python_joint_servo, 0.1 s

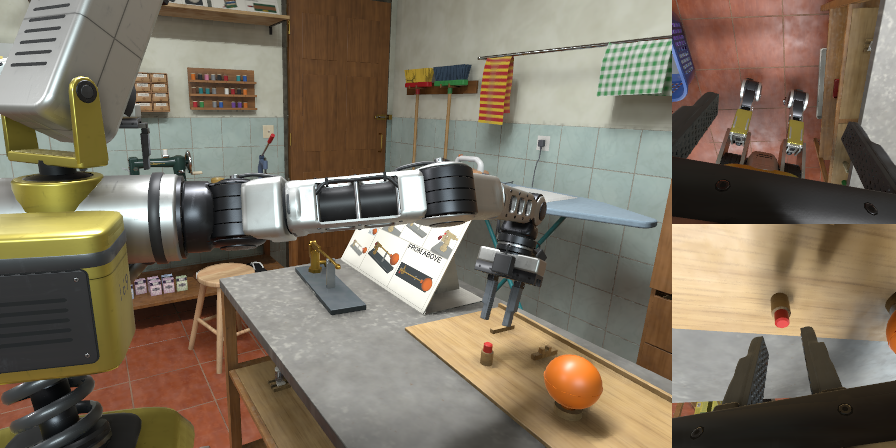R joints 66 111 -90 58 -71 99 0, 68 -683 97, -22 32 -92, -83 -56 0, 30. L joints 122 13 -87 80 120 -105 71, 404 15 348, 0 0 -100, 0 -100 0, 110. Torso joints 382. Base. Camera -603 -216 472, 94 -22 -26, -23 -97 1
right.servo_j([1.154, 1.937, -1.563, 1.013, -1.236, 1.729, 0.008])
right.gripper.move(0.030)
left.servo_j([2.136, 0.230, -1.522, 1.389, 2.094, -1.827, 1.243])
left.gripper.move(0.110)
torso.move(0.382)
base.move(0.000, 0.000, 0.000)

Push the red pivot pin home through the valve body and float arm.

right.servo_j([1.166, 1.956, -1.643, 1.080, -1.204, 1.655, 0.031])
